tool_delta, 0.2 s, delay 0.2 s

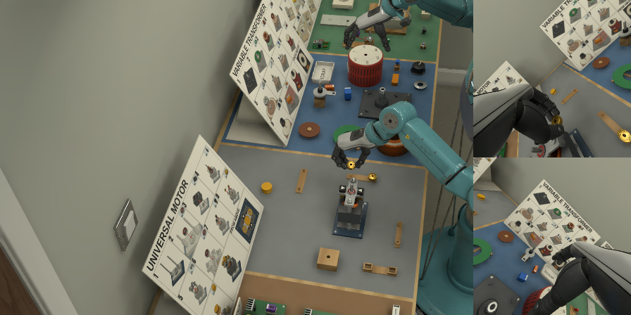R 271 1231 1597, 0 100 0, -97 0 26, 96, tips 15 -12 123, 21 106 124, 4 106 125. L 175 1284 1177, 0 100 1, 97 1 -25, 16, tips 16 -31 124, 23 -62 125, 6 -62 126. Base. Camera 2280, -7 72 69, 100 10 0

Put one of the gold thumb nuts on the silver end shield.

R500500500 L415509478500500500485t501485495i499506498m500509496 B500500500
